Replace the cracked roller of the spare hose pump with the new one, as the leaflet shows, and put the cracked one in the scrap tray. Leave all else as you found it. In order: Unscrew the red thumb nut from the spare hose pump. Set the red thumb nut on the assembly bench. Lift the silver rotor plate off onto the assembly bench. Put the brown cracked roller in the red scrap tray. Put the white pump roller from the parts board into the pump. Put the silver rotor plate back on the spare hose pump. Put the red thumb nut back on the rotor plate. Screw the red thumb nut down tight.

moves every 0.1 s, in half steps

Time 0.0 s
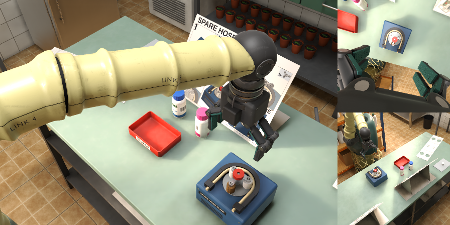C547 R531653372500600500570500429112e424577319

hold
R500500498
B500500501
R500500498 B500500502
R502498498 B500500503
R502498496e497502506 B500500504
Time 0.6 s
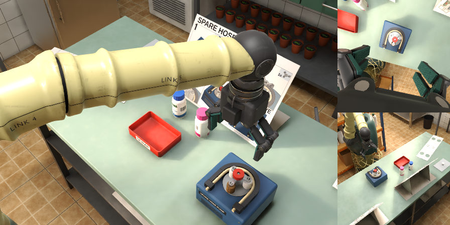C547 R530653372500600500571500429112e424577319

R501500494500502500500 B500500505
R501500494 B500500506
R503500490500502500500e496502504 B500500508
R505500486500502500500 B500500509
R505500486500504500500e497502506 B500500509
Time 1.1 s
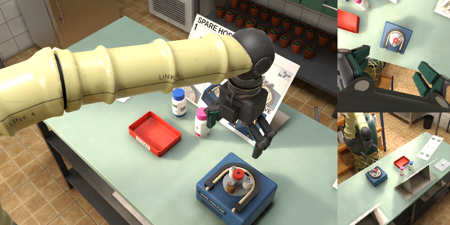C547 R530653374500600500571500430112e423578322

R506500481 B500500509
R508500479500504500500e496500504 B500500511
R508500477 B500500512
R508500479498504500500e497502506 B500500513
R510500475498504500500 B500500513
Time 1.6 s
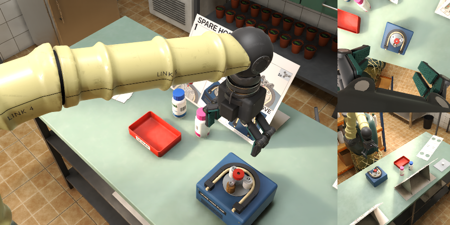C547 R529653375500600500572500431112e421578325

R510498473500506500500e494502504 B500500514
R511498469500506500500 B500500515
R511498469500506498500e496500504 B500500516
R513500467500506498500 B500500517
R513500465500506500500e498502502 B500500518
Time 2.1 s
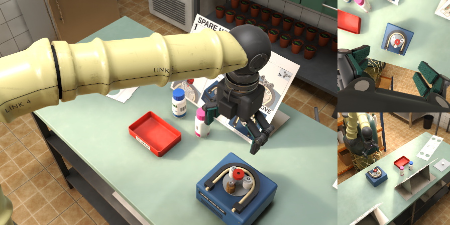C547 R529653376500600500572500431112e420578328

R513500463500506500500 B500500518
R515500463498506500500e498502504 B500500519
R517498458498506500500 B500500520
R517500458500508500500e500500502 B500500520
R516500456500508500500 B500500521
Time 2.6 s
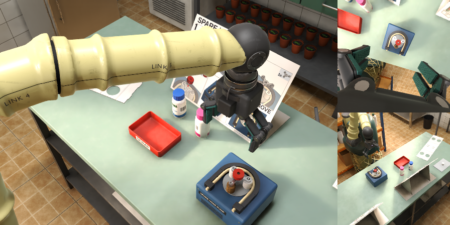C547 R528653377500600500573500431112e418578331

R516500454500508500500e500500502 B500500522
R518500454500508500500 B500500522
R520500452498508498500e500500500 B500500522
R520498450498508498500e500500502 B500500523
R518498450500508500500 B500500523
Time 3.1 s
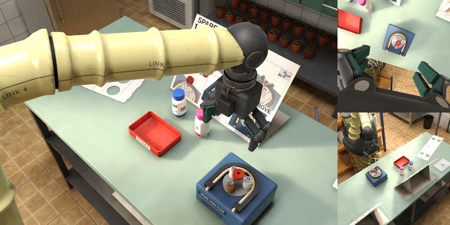C547 R528653378500600500573500432112e417577335

R518500450500510500500e504500498 B500500524
R522500446498510500500 B500500524
R522500448498510500500e504500502 B500500525
R522498448500510500500 B500500525
R522500446500510500500e504500500 B500500525
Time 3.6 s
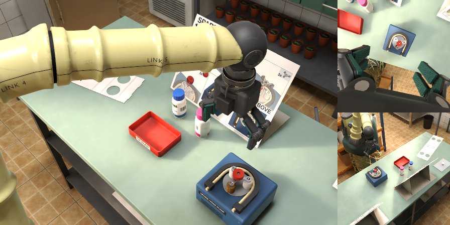C547 R528653379500600500573501432112e416577338

R521500444500508498500 B500500525
R521500444498510498500e504500500 B500500525
R521498442498510500500e506500501 B500500526
R523500444498510500500 B500500526
R524500446500510500500e508498497 B500500526
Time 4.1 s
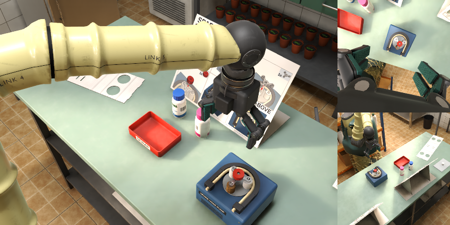C547 R527653379500600500574500432112e415576342

R523500444500510500500 B500500525
R521500442500510500500e508498497 B500500525
R523500442498510500500 B500500526
R521498444498510498500e506500499 B500500526
R521498444500510498500 B500500525
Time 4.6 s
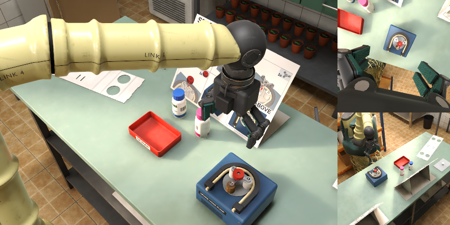C547 R527653380500600500574500433112e414576345

R521498442500510500500e508500497 B500500525
R523500442498510500500 B500500525
R524502446498510500500e510500501 B500500524
R524500446500510500500 B500500524
R521498444500510500500e510498499 B500500524
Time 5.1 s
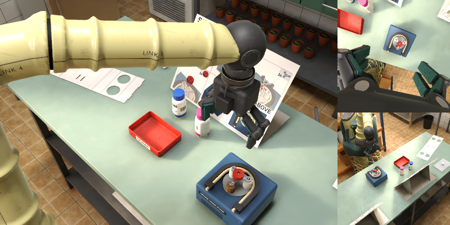C547 R527653380500600500574501432112e413575348

R521500444498510498500 B500500524
R520500448498508498500e508500501 B500500523
R520498448500508500500 B500500523
R522498448500510500500e510500499 B500500522
R522500448498510500500 B500500521
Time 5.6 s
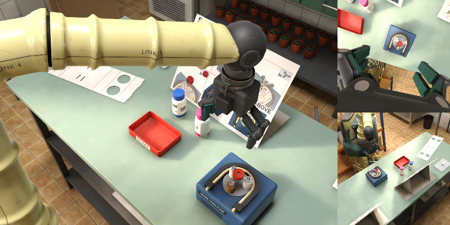C547 R527653379500600501574501432112e412575351

R520500452498508498500e510500501 B500500521
R520500452500508498500 B500500521
R518500452500508500500e510500501 B500500520
R518498454498508500500 B500500519
R518498456498508500500e508500501 B500500518
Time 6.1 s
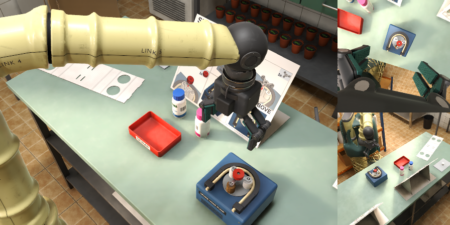C547 R528653379500600500574500432112e412574353

R516498456500508500500 B500500518
R514500457500508500500e508498499 B500500517
R515500461500508498500 B500500516
R515500465498506498500e508500503 B500500515
R515500463498506500500 B500500515
